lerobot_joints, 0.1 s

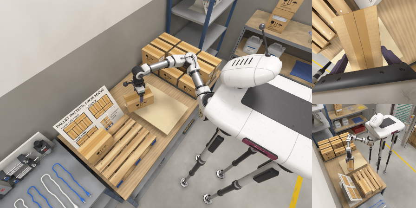R joints 41 107 -81 105 -71 90 3, 705 133 1094, 4 6 -100, 89 -45 1, 95. Torso joints 686. Base. Camera 157 653 2081, 34 -45 -83, -80 -61 0
{"j1.pos": 40.7, "j2.pos": 107.4, "j3.pos": -80.7, "j4.pos": 105.0, "j5.pos": -71.4, "j6.pos": 89.8, "j7.pos": 3.3, "grip.pos": 86, "t1.pos": 686.0, "forward.pos": 0.0, "left.pos": 0.0, "turn_left.pos": 0.0}

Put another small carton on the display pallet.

{"j1.pos": 32.5, "j2.pos": 107.2, "j3.pos": -81.5, "j4.pos": 101.4, "j5.pos": -71.9, "j6.pos": 89.8, "j7.pos": -1.6, "grip.pos": 82, "t1.pos": 686.1, "forward.pos": 0.0, "left.pos": 0.0, "turn_left.pos": 0.0}
